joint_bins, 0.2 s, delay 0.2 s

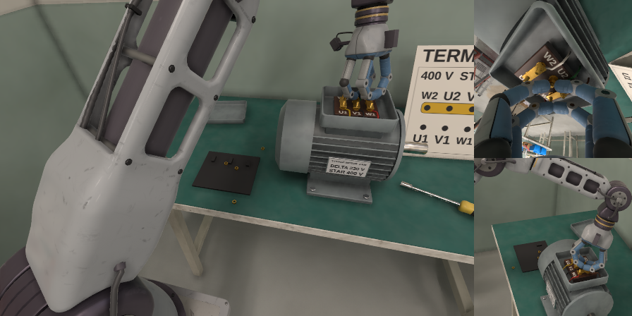R joints 28 40 69 -16 86 13, 822 -343 231, -34 -13 -93, 75 -63 -19, 5, tips 19 -11 131, 18 10 130, -18 6 130, -18 -6 130. Torso joints 305. Base. Camera 275 -214 535, 70 23 -68, 25 -96 -7

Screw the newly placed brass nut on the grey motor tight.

131 130 124 136 134 150 0 128 128 128 128 128 128 128 127 127 128 128 128 128 128 128 128
